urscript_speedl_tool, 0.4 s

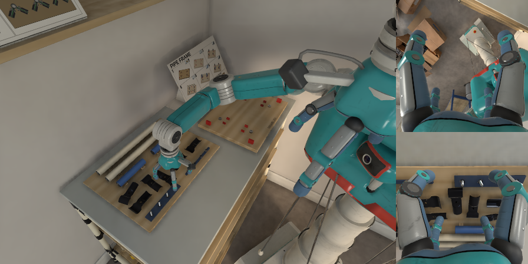R -89 713 509, 1 100 0, -98 1 -19, 106, tips 0 -60 123, 60 0 124, 0 60 124, -60 0 123. L 178 223 181, 0 100 0, -53 0 85, 126, tips 0 73 123, 73 0 123, 0 -73 123, -73 0 123. Base. Camera 1616, 0 70 72, 100 0 0

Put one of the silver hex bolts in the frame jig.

speedl(in_tool([-0.001, 0.000, 0.053, -0.01, 0.00, -0.02]), a=5) # right
rq_move(91) # right
set_thumb([0.000, 0.017, 0.002]) # right
set_index([-0.035, 0.000, 0.002]) # right
set_middle([0.000, -0.035, 0.002]) # right
set_ring([0.035, 0.000, 0.002]) # right
speedl(in_tool([0.000, 0.000, 0.000, 0.00, 0.00, 0.00]), a=5) # left
rq_move(0) # left
set_thumb([0.000, 0.000, 0.000]) # left
set_index([0.000, 0.000, 0.000]) # left
set_middle([0.000, 0.000, 0.000]) # left
set_ring([0.000, 0.000, 0.000]) # left
set_base([0.000, 0.000, 0.000])
